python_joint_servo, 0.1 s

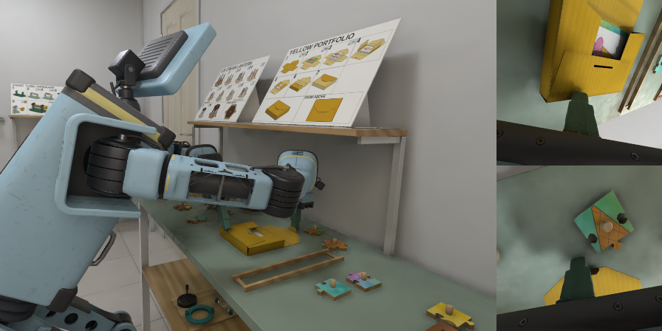R joints 112 24 -76 72 -103 95 -133, 624 -154 16, 0 0 -100, -1 -100 0, 0. L joints 114 16 -89 114 75 -56 99, 393 -113 42, 0 -59 -81, 0 -81 59, 0. Torso joints 305. Base. Camera -9 -869 355, 52 84 -15, 85 -53 3
right.servo_j([1.957, 0.410, -1.331, 1.258, -1.794, 1.658, -2.320])
right.gripper.move(0.000)
left.servo_j([1.990, 0.286, -1.557, 1.991, 1.317, -0.986, 1.728])
left.gripper.move(0.000)
torso.move(0.305)
base.move(0.000, 0.000, 0.000)

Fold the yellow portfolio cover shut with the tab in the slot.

right.servo_j([1.950, 0.423, -1.331, 1.286, -1.793, 1.659, -2.302])
left.servo_j([1.983, 0.280, -1.569, 1.980, 1.309, -0.989, 1.728])
